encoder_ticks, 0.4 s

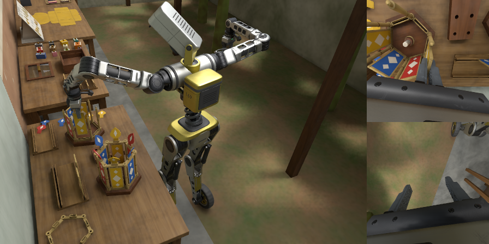R joints 50 109 -46 101 103 -93 -16, 283 -542 363, 0 0 -100, -24 97 0, 77. L joints -34 122 -8 92 124 -49 60, 371 504 215, -1 -1 -100, -90 44 0, 5. Torso joints 477. Base. Camera -952 873 1233, 59 -51 -63, -62 -78 5
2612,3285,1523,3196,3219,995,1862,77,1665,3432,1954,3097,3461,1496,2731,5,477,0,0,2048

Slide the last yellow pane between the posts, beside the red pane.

2612,3286,1523,3196,3219,995,1862,77,1605,3421,1984,3084,3450,1526,2736,0,477,0,0,2048
